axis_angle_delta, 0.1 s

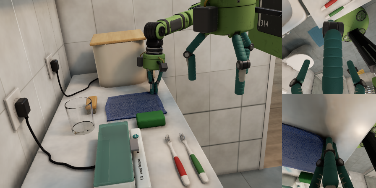R 407 -300 853, 11 10 -99, -70 -69 -15, 5. L 338 211 1063, 0 0 -100, 0 -100 0, 102. Camera 515 627 1233, -6 -92 -38, -99 10 -9

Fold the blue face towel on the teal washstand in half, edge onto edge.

right position: 1.2 1.1 2.2; rotation: -0.65 0.75 0.06 8.3; gripper: 0.0
left position: 0.1 0.0 0.0; rotation: 0.03 0.99 -0.10 0.1
